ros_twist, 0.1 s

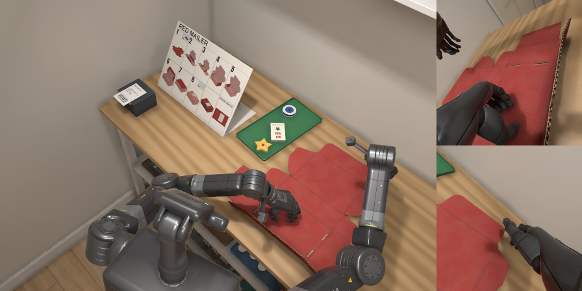R 693 -330 918, -15 5 -99, 96 -25 -16, 0, tips 64 96 80, 23 81 105, 5 84 111, -13 79 106, -32 69 91. L 477 -126 817, 0 -1 -100, -52 86 -1, 31, tips 15 -26 123, 21 -71 125, 4 -74 125, -12 -75 122, -28 -77 110. Base. Camera -206 -275 2045, 54 31 -78, 49 -87 -1

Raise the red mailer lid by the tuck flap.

right_twist: {linear: {x: 0.157, y: 0.024, z: -0.072}, angular: {x: -0.09, y: -0.57, z: 0.36}}
right_gripper: {position: 0.000}
right_thumb: {thumb_x: 0.000, thumb_y: 0.000, thumb_z: 0.000}
right_index: {index_x: 0.000, index_y: 0.000, index_z: 0.000}
right_middle: {middle_x: 0.000, middle_y: 0.000, middle_z: 0.000}
right_ring: {ring_x: 0.000, ring_y: 0.000, ring_z: 0.000}
right_little: {little_x: 0.000, little_y: 0.000, little_z: 0.000}
left_twist: {linear: {x: 0.000, y: 0.000, z: 0.000}, angular: {x: 0.00, y: 0.00, z: 0.00}}
left_gripper: {position: 0.039}
left_thumb: {thumb_x: 0.000, thumb_y: 0.000, thumb_z: 0.000}
left_index: {index_x: 0.000, index_y: 0.000, index_z: 0.000}
left_middle: {middle_x: 0.000, middle_y: 0.000, middle_z: 0.000}
left_ring: {ring_x: 0.000, ring_y: 0.000, ring_z: 0.000}
left_little: {little_x: 0.000, little_y: 0.000, little_z: 0.000}
cmd_vel: {linear: {x: 0.000, y: 0.000}, angular: {z: 0.00}}
